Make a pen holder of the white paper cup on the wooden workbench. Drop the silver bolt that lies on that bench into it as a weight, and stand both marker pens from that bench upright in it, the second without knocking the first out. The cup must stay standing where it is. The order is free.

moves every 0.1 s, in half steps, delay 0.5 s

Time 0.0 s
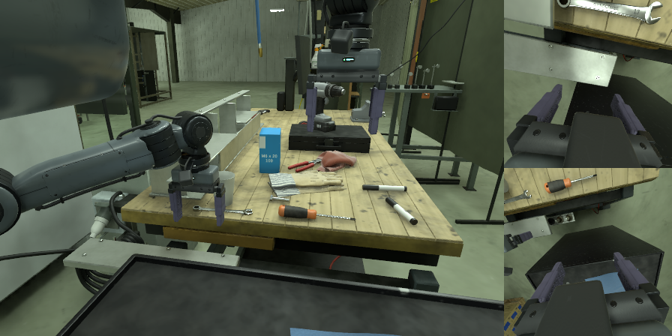C520 R540532383500600500598500479094e569429323 L470592410500600500598500479094e397553358

hold
L500484492504502493500
L500460480511506483500
L495446456518510470500
L493442432525514460500
L492452425523514461500
L492466439519512469500
L498482465511506480500
L500494486504502493500
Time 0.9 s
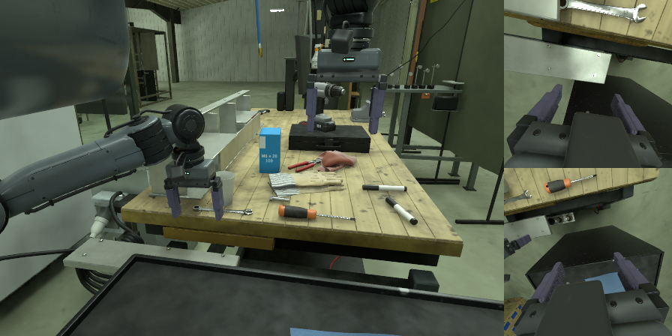C520 R540532383500600500598500479094e569429323 L470587408506600504597495477094e394554355

hold
hold
hold
B500500503
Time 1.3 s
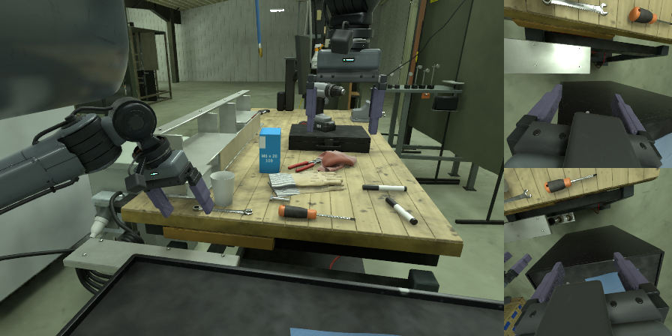C520 R540532383500600500598500479094e569429323 L468576392536591520589473464094e375557342

B499499509
B498497518
L501500499 B498495528
B497494537
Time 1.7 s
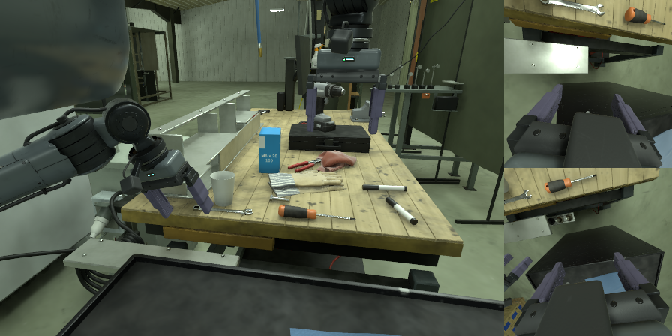C520 R540532383500600500598500479094e569429323 L468576392537591520589472463094e373557341

B496493544
B496492552
B495491559
B495490565
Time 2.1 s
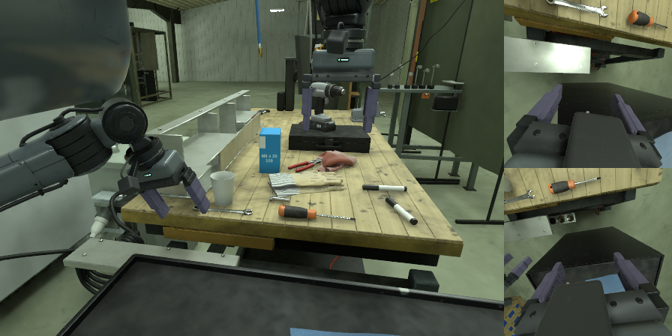C520 R538532386500600500598500483094e569429326 L466576392536591522590472467094e373557339

B495489569
B494488573
B494488577
B494487579
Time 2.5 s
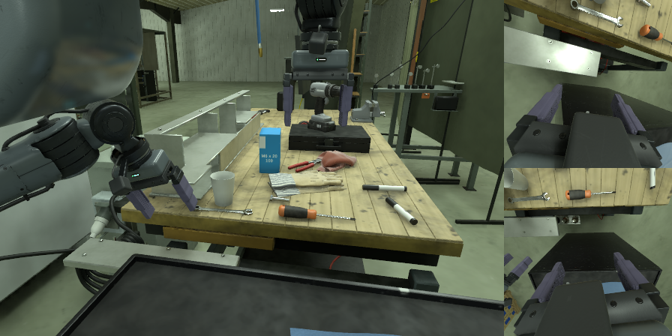C520 R530532399500600500600500497094e569429342 L458576394533591527594472481094e373557329

B494487579
B494488578
B494488577
B494488576
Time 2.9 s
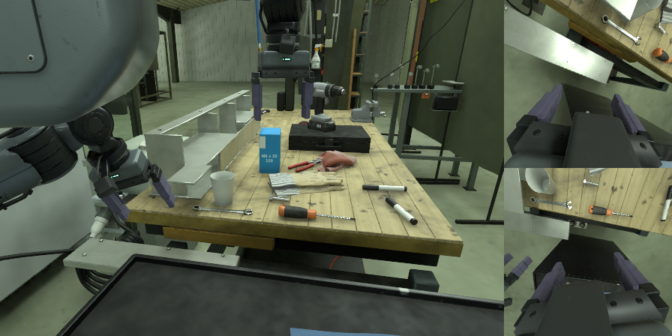C520 R515532415500600500598500519094e566429367 L446576394526591533596472502094e377557312

B494488572
B494489567
B495490562
B496492556
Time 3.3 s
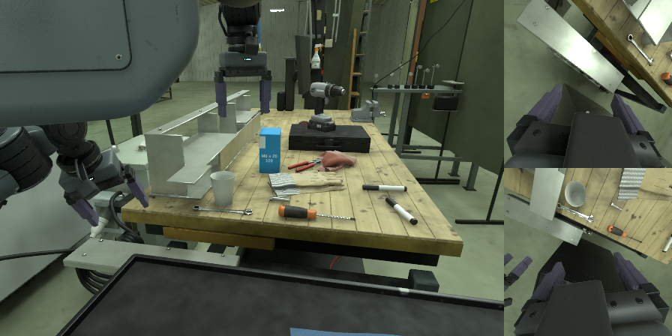C520 R497532427500600500592500540094e555429395 L434576392518591538593472522094e385557295

B496493548
B497494540
B497495532
B498496524
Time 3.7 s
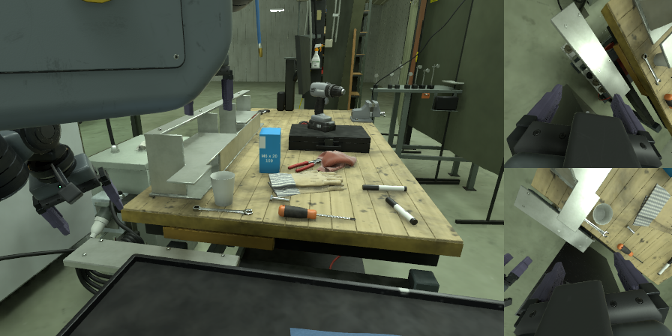C520 R474532436500600500579500561094e540429416 L421576386508591541585472544094e397557282

B499497515
hold
hold
hold
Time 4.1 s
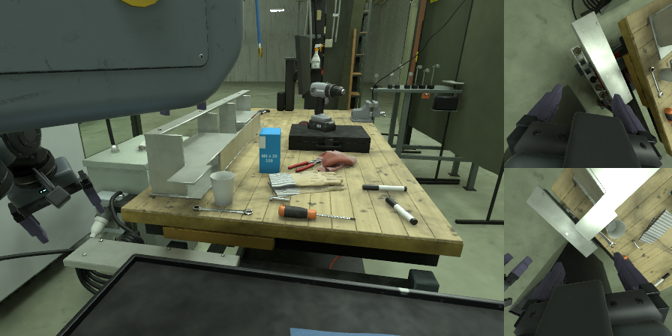C520 R459532438500600500570500572094e526429429 L414576381503591542578472556094e405557274

hold
hold
R518494507500496500460
R540488516500492500460
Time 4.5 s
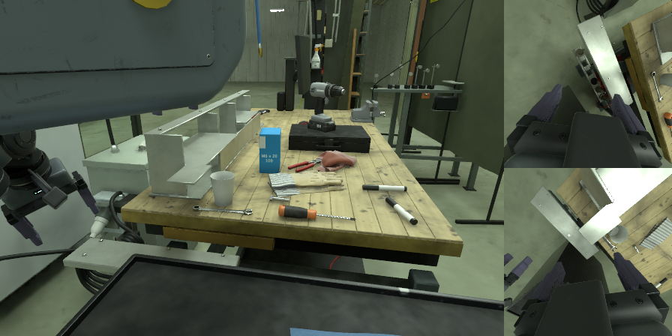C520 R456532438500600500567500574094e522429433 L413576380501591542576472559094e409557272

R561494523500490500460
R577506530500486500500
R585522533500484500460e572536469
R588536533501484499466e555514464
R588548533501486499500e538496464
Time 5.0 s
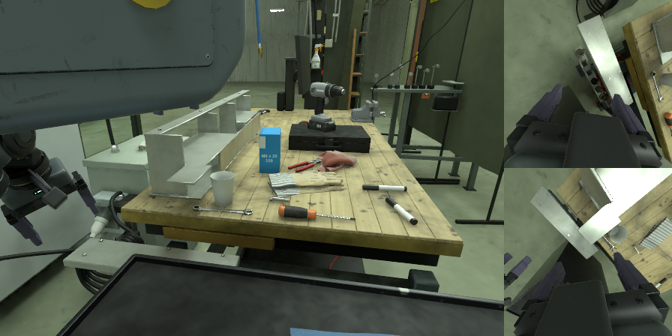C520 R457532439500600500566500575094e524430432 L412576380501591542576472559094e408557272

R584556531501486499500
R580564530501484499500
R575570529500484500500
R568576527500486500500
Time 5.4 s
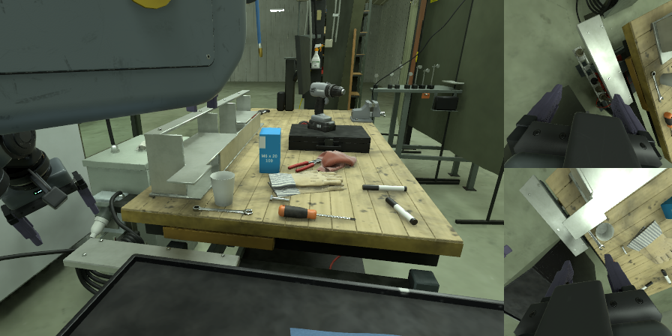C520 R473533445499600499558501581054e540438427 L413576380501591542576472559094e409557272

R563580525501486499500
R555584520501484499500
R550588518500484500500
R541594515500486500500
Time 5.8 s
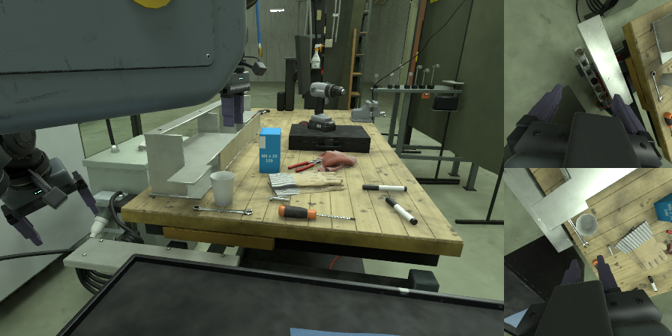C520 R491546453500600500548500588034e547437421 L413576380501591542576472559094e409557272

R534596514503486500500
R524590510503484500500
R514578505500486500500
R506560503500490500500
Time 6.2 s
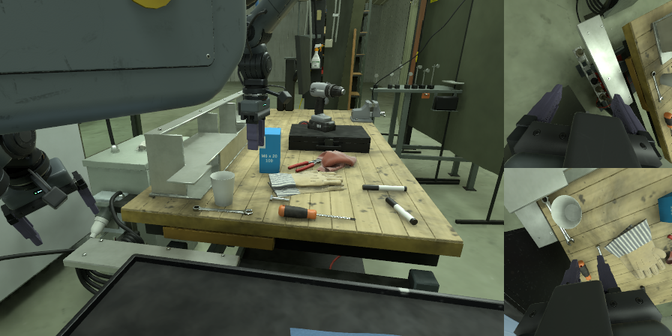C520 R506564458500600500537500593034e547443423 L413576380501591542576472559094e409557272

R501540501501492499500
R501520501
R499506501500498500500
hold
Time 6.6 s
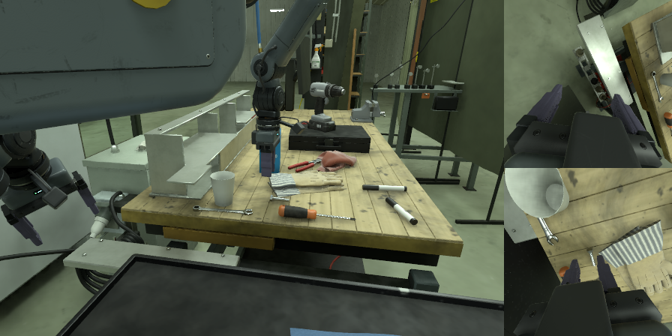C520 R514584461500600500526500597034e547456429 L413576380501591542576472559094e408557272

hold
R497522500
R497544500
R496544499
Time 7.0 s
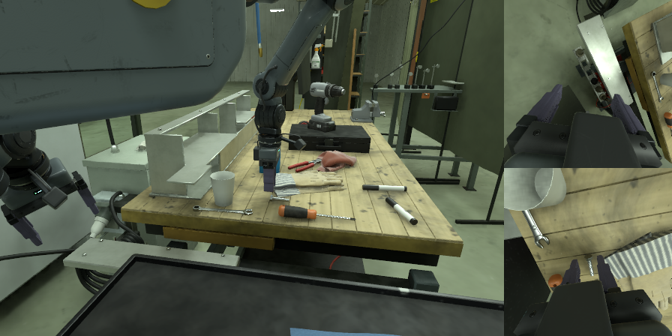C520 R514594462500600500520500598034e546464431 L413576380501591542576472559094e408557272

R500530500
R501516501
hold
hold
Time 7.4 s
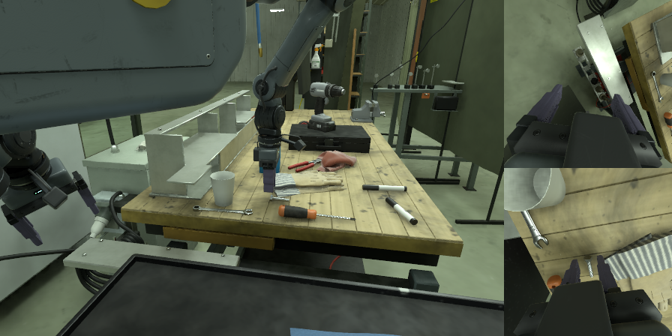C520 R514595462500600500519500598034e546466431 L413576380501591542576472559094e409557272

R499500499500500500466
hold
hold
hold
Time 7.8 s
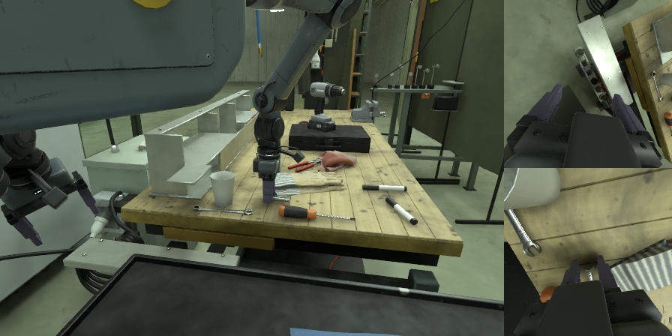C520 R514603462500600500519500598034e546473432 L413576380501591542576472559094e408557272

hold
hold
R499496501
R499478501
R501458501500500503500
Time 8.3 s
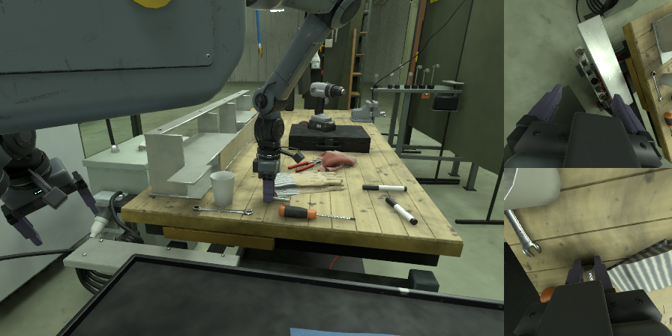C520 R514603462500600500519500598019e546473432 L413576380501591542576472559094e409557272

R497440503503498514500
R490430502503496525500
R487438499502496530500
R484452499503496528500
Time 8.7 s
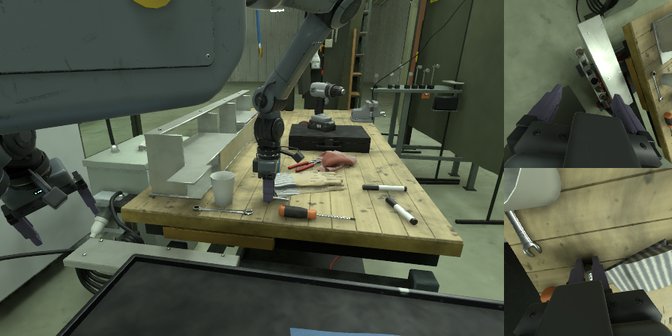C520 R514603462500600500519500598018e546473432 L413576380501591542576472559094e409557272

R490474499502498518500
R497492500
hold
hold
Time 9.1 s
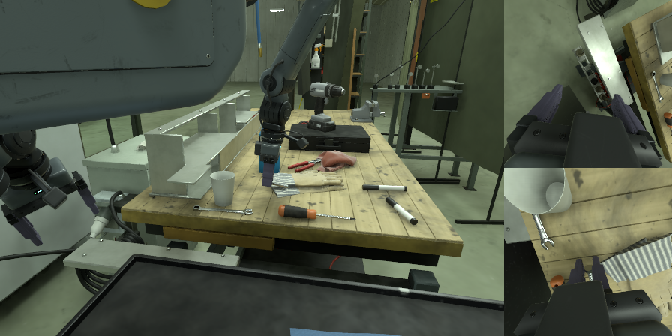C520 R513591462490600501518500598018e547458430 L413576380501591542576472559094e409557272

R489480500503498514500
R476456499505496527500
R460436498505494538500
R439424497505494549500
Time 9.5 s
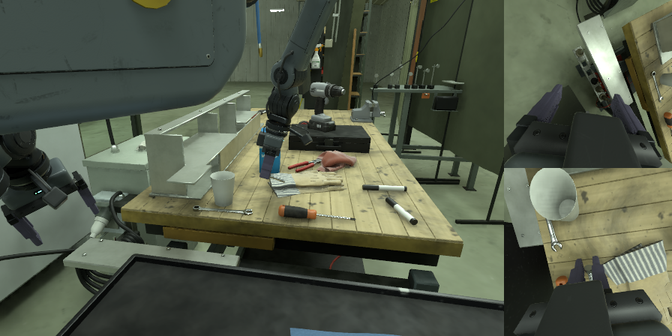C520 R511584462477597502516502599018e547451427 L413576380501591542576472559094e409557272

R419424494506494554500
R405434491506492556500
R402458491506492556500
R409480493506494554500
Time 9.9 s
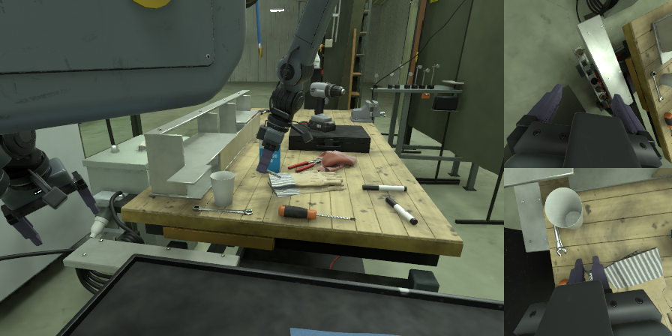C520 R507578462464593503514502599018e548447425 L413576380501591542576472559094e409557272

R431498494505496544500
R455510495503496531500
R479510496503498517500
hold
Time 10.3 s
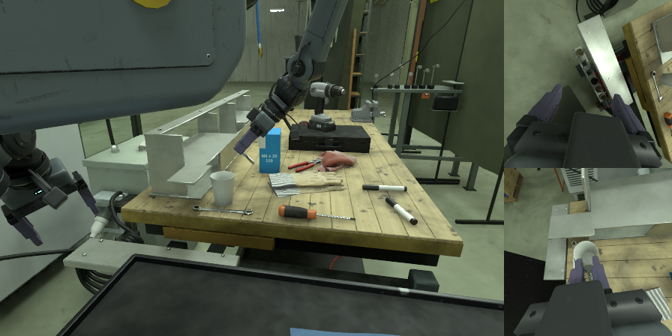C520 R489563460430571504508502600018e552444420 L413576380501591542576472559094e409557272

R501500501
hold
hold
hold
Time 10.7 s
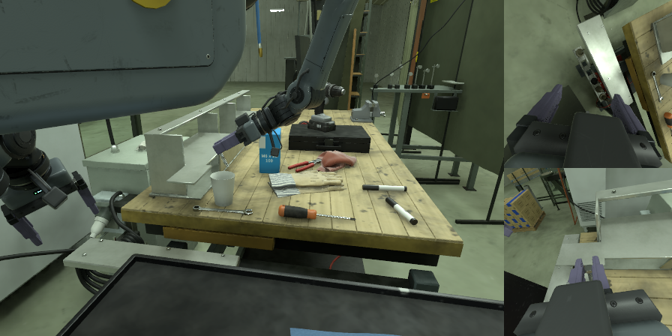C520 R476562459413549503504500600018e553458424 L413576380501591542576472559094e409557272

R500530500
R500558500
R499568499
R500566500
R500552500
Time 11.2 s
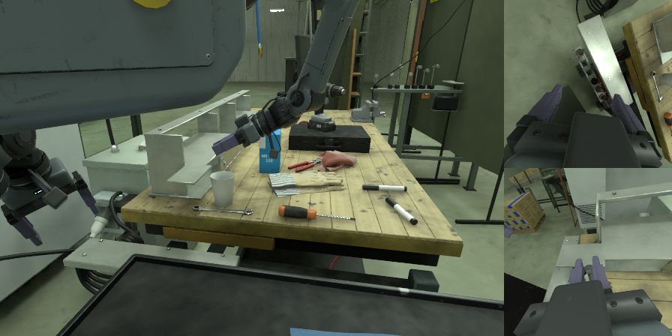C520 R475563459412547504504500600018e553460424 L413576380501591542576472559094e409557272

R500536500500500500515
R501520501500500500511
hold
hold
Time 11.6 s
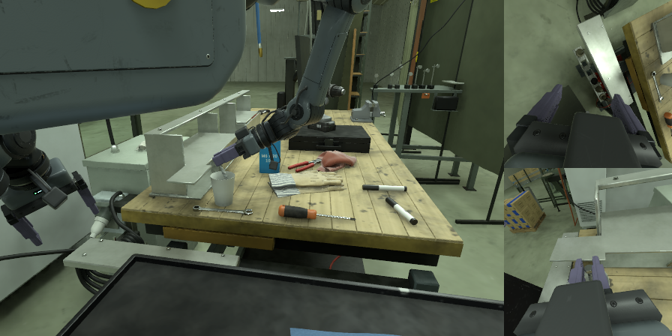C520 R475573459412547503504500600018e550469428 L413576380501591542576472559094e408557272

hold
hold
hold
hold
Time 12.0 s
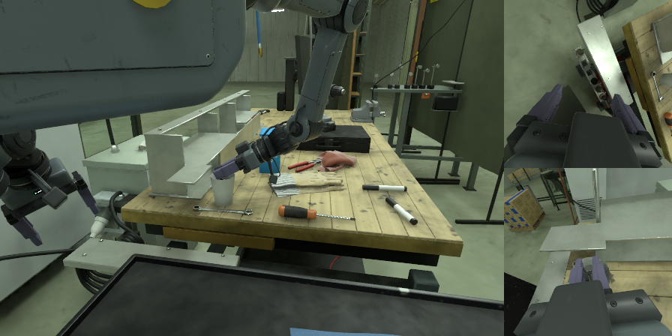C520 R475581459411546503503500600018e548476430 L413576380501591542576472559094e408557272

R511482500
R524462498
R540444499
R552436498499502499500
R576450499493508493500
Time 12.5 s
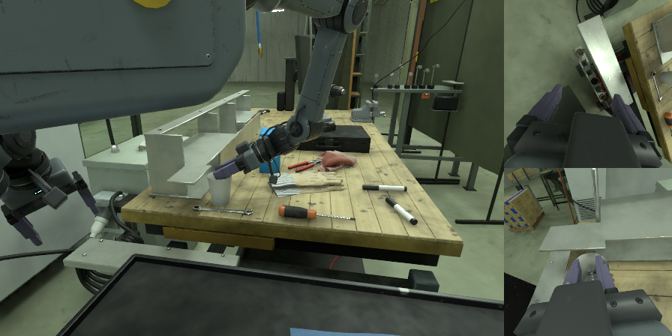C520 R475581459412547503504500600029e548476430 L413576380501591542576472559094e409557272

R596470501487514487521
R608484501481522482500
R610494501476528476500
R613500501473530474500
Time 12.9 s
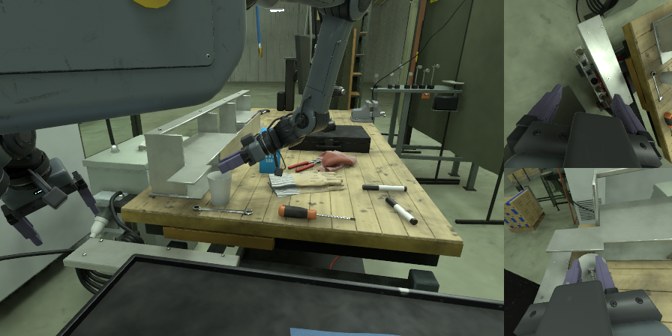C520 R480574459412547504504500600029e550469428 L413576380501591542576472559094e409557272

R613504501474530472500
R612506500476530473500
R613506498476530473500
R613508498474530472500
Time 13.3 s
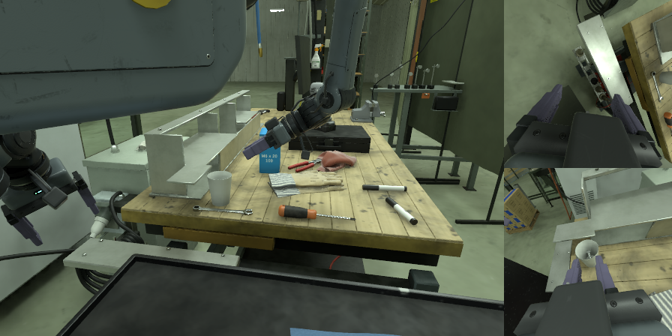C520 R500566459417556508515508599029e553455422 L413576380501591542576472559094e409557272

R613512498474532472500
R613516498476532473500
R613518496473530474500
R612522494473530474500
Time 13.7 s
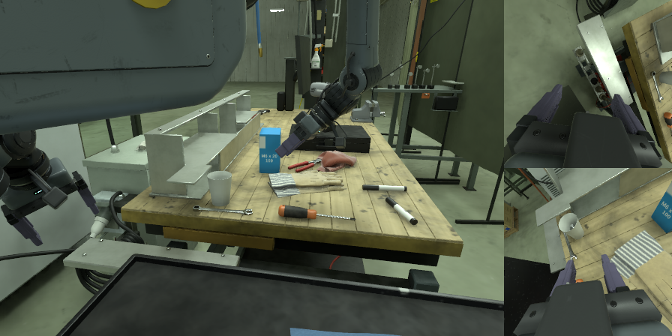C520 R522566460431571513538520591050e554446418 L413576380501591542576472559094e409557272

R612524494474530472500
R610528493474530472500
R610534493474530472500
R605544490474530472500
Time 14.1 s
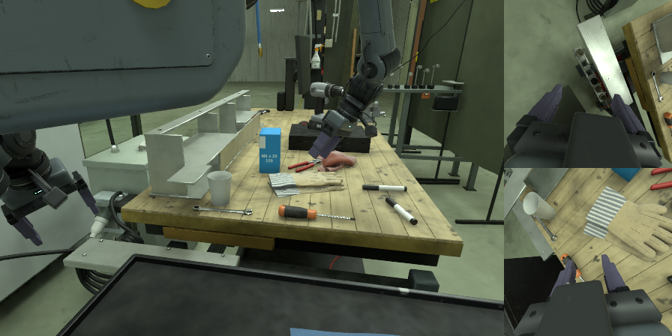C520 R551569459453588511565526571050e553443417 L413576380501591542576472559094e409557272

R597552489474530472500
R579558488474530472500
R558560489476530473500
R535554490480524478500
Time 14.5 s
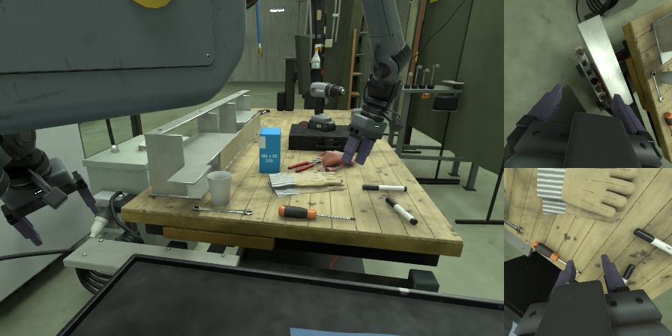C520 R576574458474596501585523548050e553448420 L413576380501591542576472559094e409557272

R517542491486516483500
R506522494493508490500
R501508499
hold
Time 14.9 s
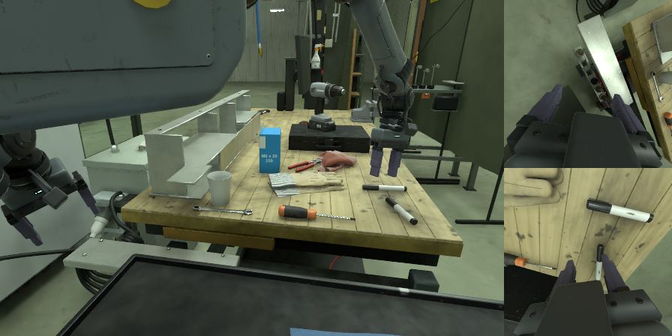C520 R596583456490599487596513526050e552465426 L413576380501591542576472559094e409557272

R499502501500500500500
R499504499
R500524497
R501544493
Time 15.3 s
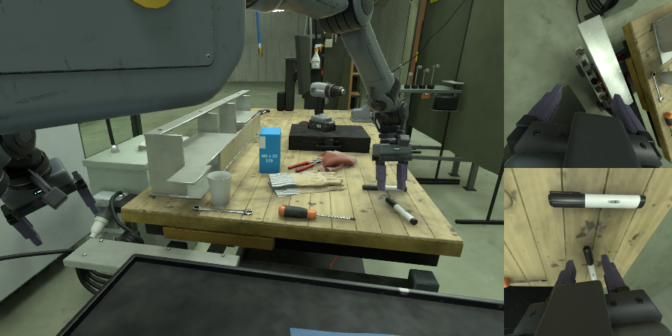C520 R602593454502597474600501509050e550477428 L412576380501591542576472559094e408557272

R500544492
R501530493
R501514499
hold
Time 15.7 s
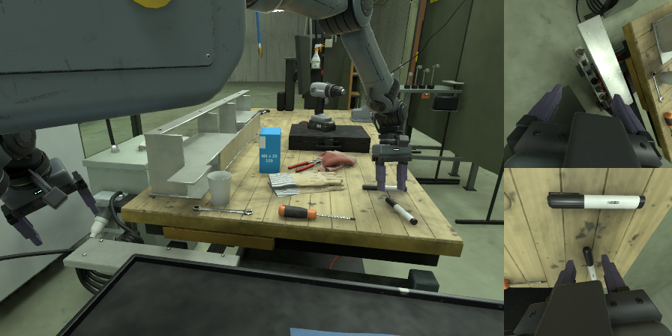C520 R602594454502597474600500509050e550478428 L413576380501591542576472559094e409557272

hold
R500500500500500500460
R500500500500500500460
R500500500500500500460
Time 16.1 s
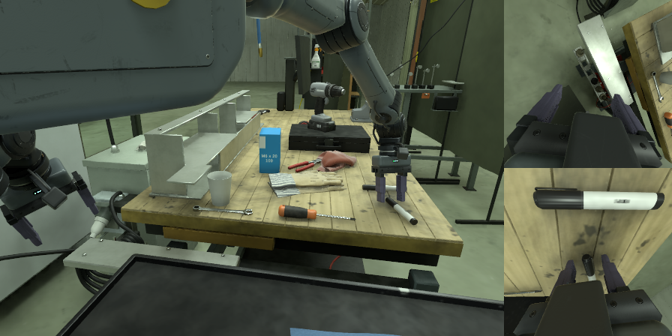C520 R602602453502597474600500509050e549487427 L413576380501591542576472559094e409557272

R500500500500500500460
R500500500500500500471
hold
R500496500
R500480500
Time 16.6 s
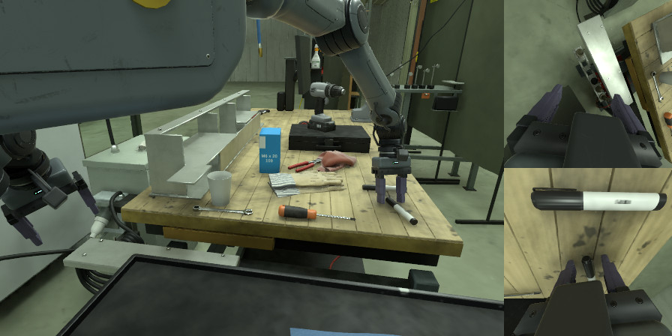C520 R602603453502597474600500509043e549487427 L413576380501591542576472559094e409557272

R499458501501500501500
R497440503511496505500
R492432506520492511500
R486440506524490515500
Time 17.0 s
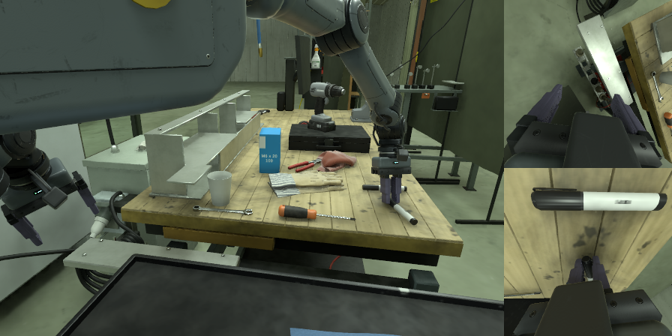C520 R602603453502597474600500509019e549487427 L413576380501591542576472559094e409557272

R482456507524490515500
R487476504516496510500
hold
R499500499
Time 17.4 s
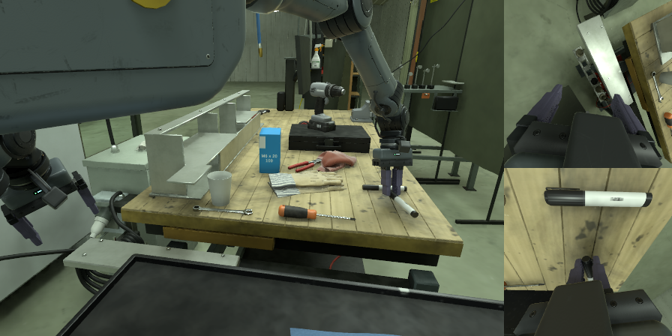C520 R602595453501598478599501510020e550476428 L412576380501591542576472559094e409557272

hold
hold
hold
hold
